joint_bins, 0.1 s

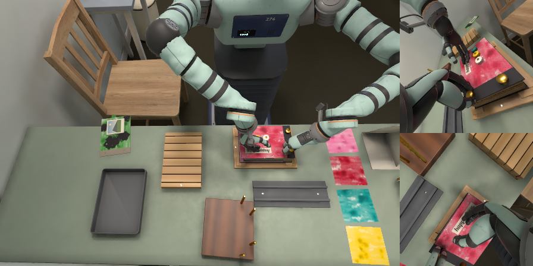R joints 127 44 -118 97 136 -46 172, 549 -1 91, 18 80 -57, -13 -55 -82, 36, tips 13 15 105, 20 63 105, 5 64 106. L joints 86 61 -69 99 114 -60 -3, 552 101 72, 0 2 -100, -32 95 2, 10, tips 13 -28 104, 21 -50 105, 6 -50 105. Torso joints 150. Base. Camera 893 -163 883, -45 -6 -89, -2 100 -5

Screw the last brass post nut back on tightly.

128 128 128 128 128 128 128 126 128 128 128 128 128 128 128 128 128 129 116 133 105 158 93 89 0 128 128 128 128 128 128 128 128 128 128 128 128 128
